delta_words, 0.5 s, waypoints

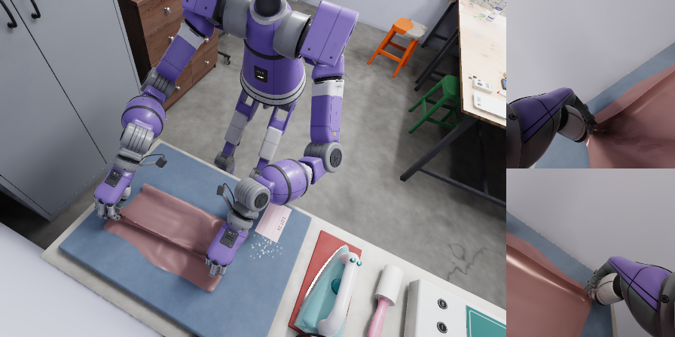R -292 709 310, -11 97 -22, -43 -24 -87, 0, tips 13 57 120, 22 60 125, 3 63 126, -12 53 121. L -10 710 177, -11 97 -22, 43 25 87, 0, tips 10 -49 121, 21 -52 125, 3 -58 127, -12 -49 122. Camera 1563, 11 81 57, 99 -13 0

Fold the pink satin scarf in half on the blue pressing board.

R left 9 down 7 near 7t504506497i498490496m501492496r500500500 L left 12 down 7 near 11 open 1t506491497i499510496m501508496r500500500
